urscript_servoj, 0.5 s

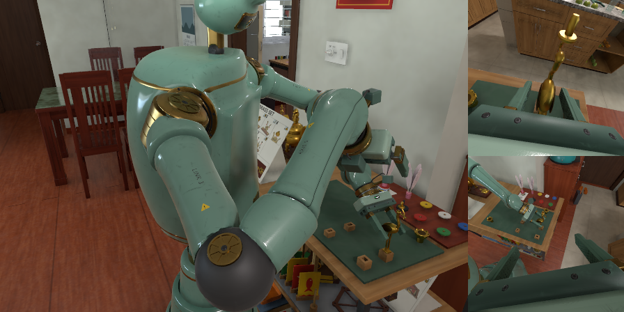R joints 68 54 -49 135 -125 82 -22, 409 -107 416, 38 62 -69, 92 -35 20, 110. L joints 66 44 -106 90 -27 -6 -81, 524 129 108, 54 -64 -55, -76 -65 0, 55. Torso joints 395. Base. Camera 327 -772 720, -27 87 -41, 96 29 -1
servoj([1.1807, 0.9461, -0.8523, 2.3560, -2.1823, 1.4364, -0.3873]) # right
rq_move(0) # right
servoj([1.1543, 0.7728, -1.8428, 1.5676, -0.4785, -0.1060, -1.4050]) # left
rq_move(127) # left
set_torso([0.395])
set_base([0.000, 0.000, 0.0000])

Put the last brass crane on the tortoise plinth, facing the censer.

servoj([1.1612, 0.7744, -1.8480, 1.5703, -0.4754, -0.1055, -1.4036]) # left
rq_move(255) # left
